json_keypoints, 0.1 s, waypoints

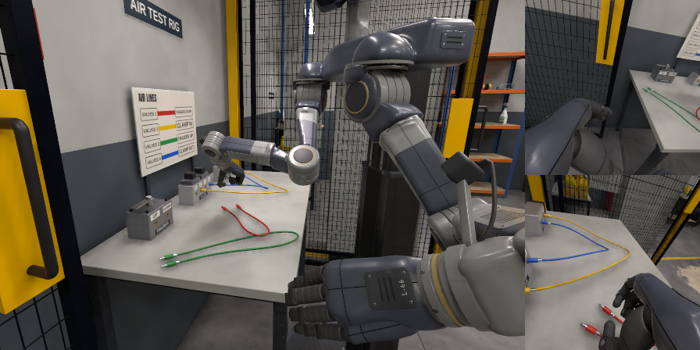R 380 -282 110, 21 -31 -93, -82 -57 1, 11, tips 18 28 107, 17 66 108, 6 43 74, -10 41 66, -21 39 59. L 256 471 191, -9 -71 -69, -99 13 0, 96, tips 15 12 123, 21 -106 124, 4 -106 125, -13 -107 122, -28 -104 102. Base. Camera 403 766 430, -15 -96 -26, -99 15 0
{"right": {"points": [355.5, -245.0, 221.8, 393.3, -273.0, 110.3, 367.6, -290.9, 110.5], "thumb": [17.8, 28.3, 106.8], "index": [17.3, 66.1, 107.8], "middle": [6.0, 43.1, 73.9], "ring": [-9.9, 40.7, 65.7], "little": [-21.0, 39.4, 59.5]}, "left": {"points": [267.8, 557.1, 274.2, 199.0, 479.0, 190.9, 314.0, 463.9, 190.8], "thumb": [15.0, 12.0, 123.1], "index": [21.1, -105.7, 124.2], "middle": [4.0, -106.2, 125.3], "ring": [-12.5, -106.9, 121.5], "little": [-28.1, -104.4, 102.2]}, "base": [0.0, 0.0, 0.000]}

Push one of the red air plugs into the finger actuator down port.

{"right": {"points": [355.6, -245.3, 201.8, 394.4, -272.6, 90.4, 368.1, -291.3, 90.5], "thumb": [18.3, 27.3, 107.3], "index": [17.3, 65.8, 107.9], "middle": [6.2, 43.7, 73.2], "ring": [-9.9, 40.8, 65.3], "little": [-21.7, 39.7, 57.9]}, "left": {"points": [267.2, 557.0, 274.4, 199.1, 478.5, 190.9, 314.3, 464.4, 190.9]}, "base": [-0.1, -0.4, 0.000]}
